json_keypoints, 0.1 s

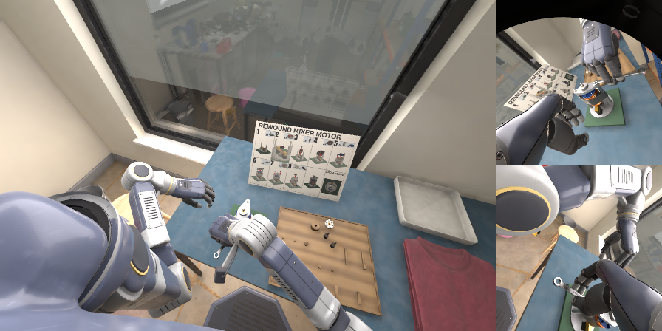R 262 161 147, 3 -5 -100, 25 97 -4, 5, tips 14 36 124, 24 56 124, 6 56 125, -10 43 56, -22 42 51. L 350 286 154, 10 -18 -98, -46 87 -21, 19, tips 15 -30 125, 21 -64 125, 4 -65 126, -12 -65 122, -28 -67 109. Base. Camera 105 27 764, 60 22 -77, 34 -94 0
{"right": {"points": [257.7, 167.3, 267.2, 258.5, 149.3, 147.9, 264.7, 173.7, 146.9], "thumb": [14.2, 35.8, 124.5], "index": [23.6, 55.7, 124.3], "middle": [6.1, 56.2, 125.2], "ring": [-10.2, 42.8, 55.7], "little": [-21.9, 42.3, 50.8]}, "left": {"points": [338.0, 307.7, 271.4, 341.0, 303.2, 149.9, 359.0, 269.1, 158.0], "thumb": [15.0, -29.9, 124.6], "index": [21.0, -64.0, 125.3], "middle": [4.1, -64.5, 125.5], "ring": [-12.4, -65.2, 121.7], "little": [-27.6, -67.4, 109.5]}, "base": [0.0, 0.0, 0.000]}

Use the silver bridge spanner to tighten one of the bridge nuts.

{"right": {"points": [253.7, 168.3, 267.7, 254.8, 152.7, 148.3, 259.7, 172.1, 147.5], "thumb": [17.6, 64.6, 111.5], "index": [21.1, 43.9, 119.9], "middle": [5.3, 44.4, 119.0], "ring": [-10.4, 42.7, 55.9], "little": [-21.5, 42.3, 50.6]}, "left": {"points": [337.9, 307.5, 271.5, 341.0, 303.1, 150.0, 359.0, 269.0, 158.0], "thumb": [15.1, -29.5, 124.7], "index": [21.0, -64.1, 125.3], "middle": [4.1, -64.4, 126.1], "ring": [-12.5, -65.7, 121.7], "little": [-27.5, -67.3, 109.4]}, "base": [-0.1, -0.1, 0.000]}
